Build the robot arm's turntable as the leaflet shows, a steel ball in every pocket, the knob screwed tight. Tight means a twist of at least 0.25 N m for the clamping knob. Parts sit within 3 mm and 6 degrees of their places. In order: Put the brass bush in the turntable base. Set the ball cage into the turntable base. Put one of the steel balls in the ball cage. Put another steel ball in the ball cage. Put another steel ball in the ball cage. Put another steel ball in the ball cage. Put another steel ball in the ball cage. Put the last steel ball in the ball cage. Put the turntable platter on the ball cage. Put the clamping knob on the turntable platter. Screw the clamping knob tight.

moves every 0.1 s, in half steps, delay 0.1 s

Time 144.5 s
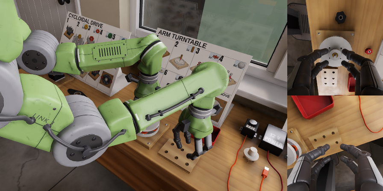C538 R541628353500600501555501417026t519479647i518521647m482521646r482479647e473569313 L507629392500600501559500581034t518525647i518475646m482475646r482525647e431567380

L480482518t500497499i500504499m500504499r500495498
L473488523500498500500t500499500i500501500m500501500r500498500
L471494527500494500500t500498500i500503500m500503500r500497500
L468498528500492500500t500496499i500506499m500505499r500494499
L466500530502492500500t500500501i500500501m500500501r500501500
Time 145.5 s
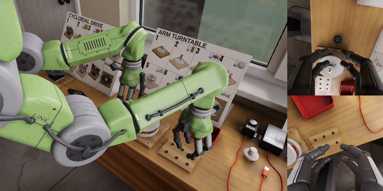C538 R541628353500600501555501417026t519479647i518521647m482521646r482479647e473569313 L492626406500600501549500587029t518523646i518477647m482477647r482523647e419570383

L471516527500490500500
L476528519500490500500
L484536512502492500500
L493538505502494500500
L498540500500496500500
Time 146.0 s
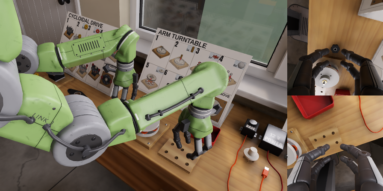C538 R540628353500600501555501417026t519479647i518521647m482521646r482479647e473569313 L488634411499600501542500591030t518523647i518477647m482477647r482523647e416573384

L498538500
L496534500
L498530500
L498526500
L498524500
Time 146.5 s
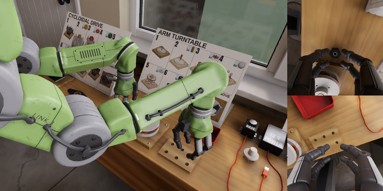C538 R540628353500600501555501417026t519479647i518521647m482521646r482479647e473569313 L488643411499600501541500591030t518523647i518477647m482477647r482523647e416574384

L496520500
L498516500
L500510500
L498508498
hold
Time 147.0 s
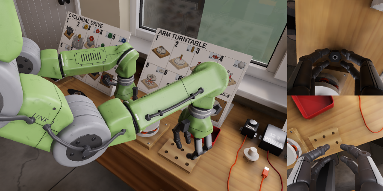C538 R541628353500600501555501417026t519479647i518521647m482521646r482479647e473569313 L488647411499600501541500591030t518523647i518477647m482477647r482523647e416574384

L498500500
hold
hold
L498500500
L498502500t500497500i500504500m500503500r500497500
L496502500t500495500i500506500m500505500r500495500
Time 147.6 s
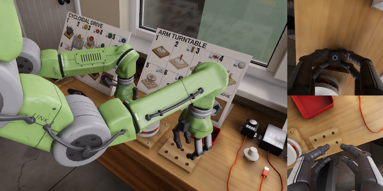C538 R541628353500600501555501417026t519479647i518521647m482521646r482479647e473569313 L488647411499600501542500591029t518522647i518478647m482477647r482523647e416574384

Lm500505500
L498500500t500495500i500506500m500505500r500495500
Lt500495500m500505500r500495500
Lt500497499i500505498m500505499r500496499
Lt500496498i500508497m500507497r500494497
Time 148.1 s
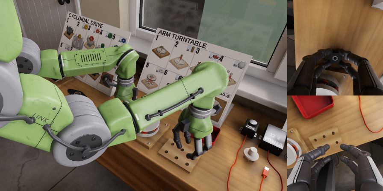C538 R540628353500600501555501417026t519479647i518521647m482521646r482479647e473569313 L488648411499600501542500591015t518516647i518484647m482484647r482516647e416574384

hold
Lt500497499i500505499m500504499r500496499
hold
hold
L498498500
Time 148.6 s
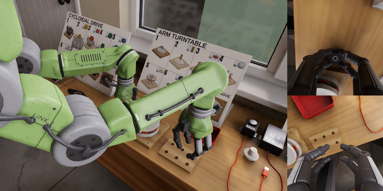C538 R540628353500600501555501417026t519479647i518521647m482521646r482479647e473569313 L488648411499600501541500591014t518516646i518486647m482485646r482516646e416574384

L498496500
L498494500
L498492500
L498490500
L498490500
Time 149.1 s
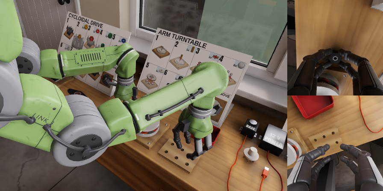C538 R541628353500600501555501417026t519479647i518521647m482521646r482479647e473569313 L488646411499600501541500591014t518516646i518486647m482485647r482516646e416574384

hold
L498496498
hold
hold
L498494500
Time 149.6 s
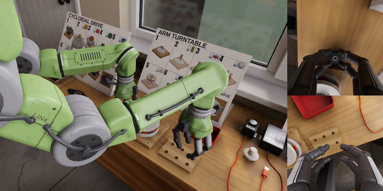C538 R541628353500600501555501417026t519479647i518521647m482521646r482479647e473569313 L488646411499600501541500591014t518516646i518486647m482485647r482516646e416574384

L498488500
L498482500
L498476500
L498470500
L498468500
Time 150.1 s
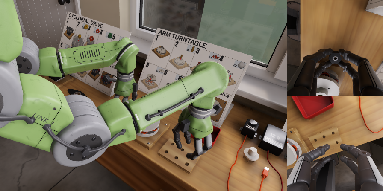C538 R540628353500600501555501417026t519479647i518521647m482521646r482479647e473569313 L487641411500600501542500591014t518516646i518486647m482485647r482516646e416574383

L498468500
L498466500
L498468500500492500500
L500472498500484500500
L502474496500472500500
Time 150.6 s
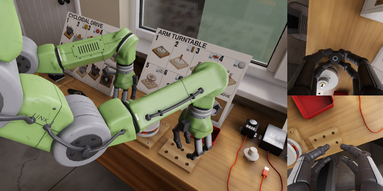C538 R540628353500600501555501417026t519479647i518521647m482521646r482479647e473569313 L488633411500600501536499593014t518516646i518486647m482485647r482516646e416573383

L501476494500466502500
L503478494500462502500
L507480493500462500500t500496499i500506498m500505498r500495498
L509484489500460500500m500506498r500494498
L510488487500460500500i500507497
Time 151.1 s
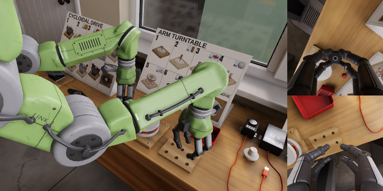C538 R541628353500600501555501417026t519479647i518521647m482521646r482479647e473569313 L489627409499600500503500600014t518516646i518486647m482485646r482516646e417572383

L512490487500462500500t500496498
L512492487500462500500
L512494485500462500500i500506498r500494498
L510496485500462500500
L512498485500462500500
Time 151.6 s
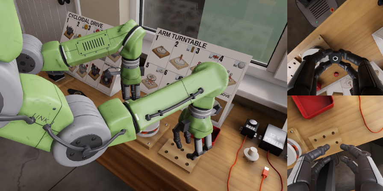C538 R541628353500600501555501417026t519479647i518521647m482521646r482479647e473569313 L493626405499600500469499595014t518516646i518486646m482485646r482516646e420571383

L512498485500462498500
L512500485500462498500
L512498485500460500500
L512498485500460500500
L512498487500462500500
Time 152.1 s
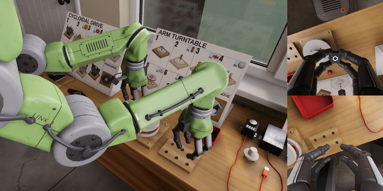C538 R541628353500600501555501417026t519479647i518521647m482521646r482479647e473569313 L496626401498600500437499578014t518516646i518486646m482485646r482516646e423571382

L512498487500462498500
L512498487500462498500
L512496487500462498500
L512498485498462500500
L510500485498460500500
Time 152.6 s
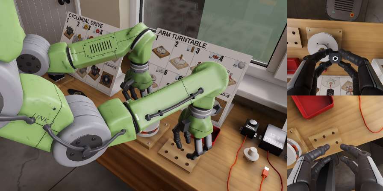C538 R541628353500600501555501417026t519479647i518521647m482521646r482479647e473569313 L500626398499600500414499552014t518516646i518486646m482485646r482516646e426571382

L512498487500460500500
L510498487500462500500
L510498487500462500500
L510498487500462498500
L510498487500462498500
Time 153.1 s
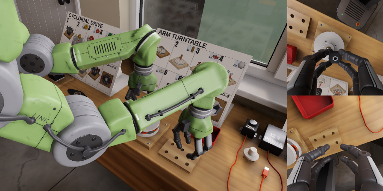C538 R541628353500600501555501417026t519479647i518521647m482521646r482479647e473569313 L504626394499600500402499518014t518516646i518486646m482485646r482516646e429570381

L510498487500462500500
L511498489500462500500
L509502489500462500500
L507502489500462498500
L505502491500460498500
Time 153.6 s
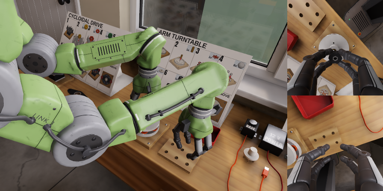C538 R541628353500600501555501417026t519479647i518521647m482521646r482479647e473569313 L507626391499600499401499484014t518516646i518486646m482485646r482516646e431570380

L503504494500462500500
L502504498500470500500
L500504500500478498500
L496504500500488498500t500497499i500505498m500505498r500495498
L496504500500496500500i500504499m500503499r500496499
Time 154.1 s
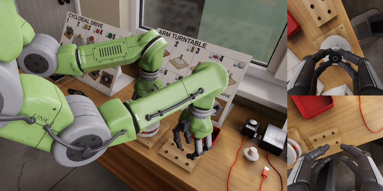C538 R541628353500600501555501417026t519479647i518521647m482521646r482479647e473569313 L508627391500600500408500460014t518516646i518486646m482485646r482516646e432570380

hold
hold
hold
L496500500
L496502500
L496502500
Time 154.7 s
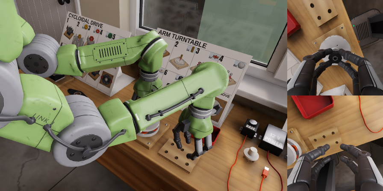C538 R541628353500600501555501417026t519479647i518521647m482521646r482479647e473569313 L508628391499600499408499460014t518516646i518486647m482485646r482516646e432570380

L498502500
L498504500
hold
L496502500
L498502500
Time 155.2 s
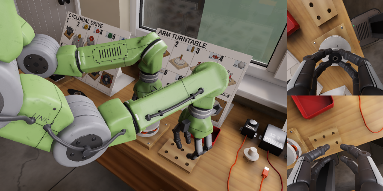C538 R541628353500600501555501417026t519479647i518521647m482521646r482479647e473569313 L508629391500600500408499460014t518516646i518486647m482485646r482516646e432570380

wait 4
L498500500
hold
hold
L498502500
hold
hold
L496500500500512500500i500505498m500505498r500494498
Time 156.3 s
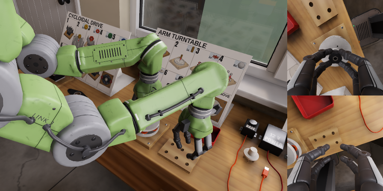C538 R540628353500600501555501417026t519479647i518521647m482521646r482479647e473569313 L508630391500600500408499460014t518516646i518486647m482485646r482516646e432570380

L496500500500528500500t500496499i500506497m500506497r500493497
L498500500500548500500
L498500500500564500500t500498500i500504499m500503499r500496499
L498500500500582500500
L498500500500596500500t500497499r500494498
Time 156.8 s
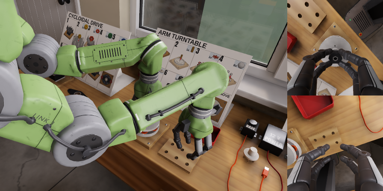C538 R541628353500600501555501417026t519479647i518521647m482521646r482479647e473569313 L508630391499600500400499506014t518516646i518486646m482485646r482516646e432570380

L498500500500602500500i500506498m500504499r500493498
L498500500500604500500t500496498i500507497m500505498r500492497
L498500500500604500500
L498500500500604500500
L498500500500604500500t500496499
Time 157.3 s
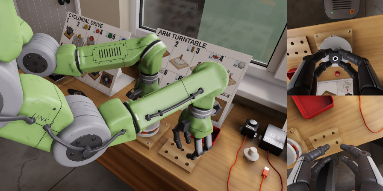C538 R541628353500600501555501417026t519479647i518521647m482521646r482479647e473569313 L507630391499600500445499584013t519515646i518486646m482486646r482516646e431569380

L498500500500604500500
L498500500500604500500
L498500500500604500500
L498500500500602500500
L498500500500604500500
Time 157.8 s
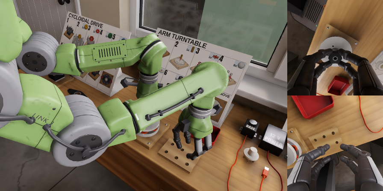C538 R540628353500600501555501417026t519479647i518521647m482521646r482479647e473569313 L507630391499600501535499594013t519515646i518486646m482485646r482515646e431568380

L498500500500604500500
L498500500500604500500
L498500500500602500500
L498500500500604500500
L498500500500604500500
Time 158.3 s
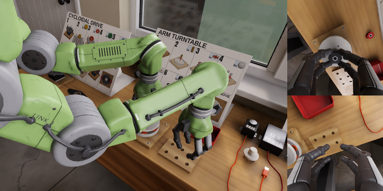C538 R541628353500600501555501417026t519479647i518521647m482521646r482479647e473569313 L508630392500600501596500528013t519515646i518485646m482485646r482515646e431567380

L498500500500604500500
L498500500498604500500
L498500500498602500500
L498500500500602500500
L498500500500604500500
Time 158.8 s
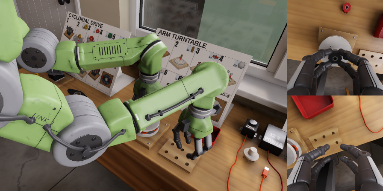C538 R541628353500600501555501417026t519479647i518521647m482521646r482479647e473569313 L508630391500600500580500439013t519515646i518485646m482485646r482515646e432565380

L498500500500604500500
L496500500500602500500
L496500500500592500500
L498500500500576500500
L498500500500556500500t499497499i501507498m501505499r501494498
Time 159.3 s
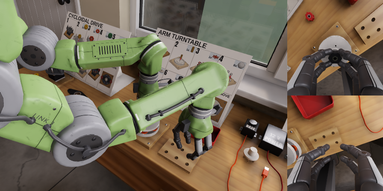C538 R541628353500600501555501417026t519479647i518521647m482521646r482479647e473569313 L508630391500600500507500400013t519515646i518485646m482485646r482515646e432564380

L498498500500538500500
L498498500500520500500
L498500500500508500500t500499500i501505499m501503499r501496499
Li501505499m501503499r501496499
Li501505499m501504499r501496499
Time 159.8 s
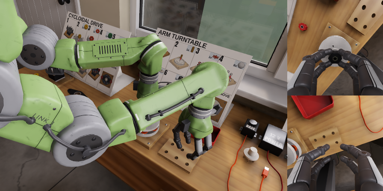C538 R541628353500600501555501417026t519479647i518521647m482521646r482479647e473569313 L508630391500600500489500401014t518515646i518485647m482485646r482516646e432563380

Lt500498499i501504499m501503499r501496499
Lt500499500i500501500m500501500r500499500
Lt500501500i500499500m500499500r500501500
Li500498500m500498500
Lt500502500i500498500m500498500r500502500
Lt500503500i500497500m500497500r500503500
Lt500506500i500493500m500494500r500506500
Lt500506500
hold
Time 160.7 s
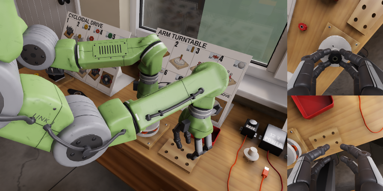C538 R541628353500600501555501417026t519479647i518521647m482521646r482479647e473569313 L508630391500600500489500401025t518520646i518480647m482480646r482520646e432563380

Lm500498500
L496498500500498500500
L496498500500488500500r500501500
L498498500500474500500
L498498500500454500500
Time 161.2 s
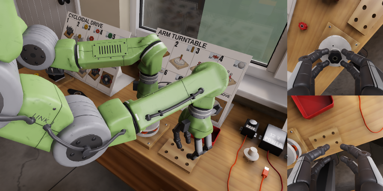C538 R541628353500600501555501417026t519479647i518521647m482521646r482479647e473569313 L508630391500600500495500400031t518523646i518477647m482477646r482523646e432563380

L498500500500434498500
L498500500500416498500
L498498500500404500500
L496498500500398500500
L496498500500396500500
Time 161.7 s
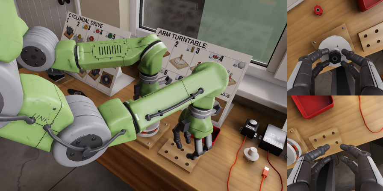C538 R541628353500600501555501417026t519479647i518521647m482521646r482479647e473569313 L508630391500600500560500420031t518523646i518476647m482477646r482523646e432565380

L496500500500396500500
L500498500500398498500
L498500500500398500500
L498498500500396500500
L498500502502396500500
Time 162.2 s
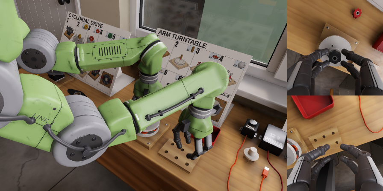C538 R541628353500600501555501417026t519479647i518521647m482521646r482479647e473569313 L508630391500600500600500501031t518523646i518476647m482477646r482523646e432567380

L498500500502398500500
L498498500500396500500
L496498500500396500500
L498498502500396500500
L498498500500398500500
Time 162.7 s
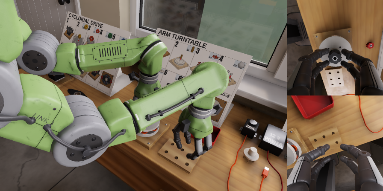C538 R541628353500600501555501417026t519479647i518521647m482521646r482479647e473569313 L508630392499600501559500581031t518523646i518476647m482477646r482523646e432568380

L498498500500398498500
L496498500500396500500
L496500500500396500500
L498498500500396500500
L498498500500396500500
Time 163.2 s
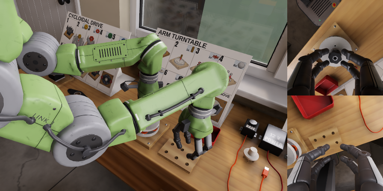C538 R541628353500600501555501417026t519479647i518521647m482521646r482479647e473569313 L507630391499600500470499595031t518523646i518476647m482477646r482523646e432569380

L498498500500398500500
L498498500502398500500
L496500500502396500500
L496500500500396498500
L498498500500398498500
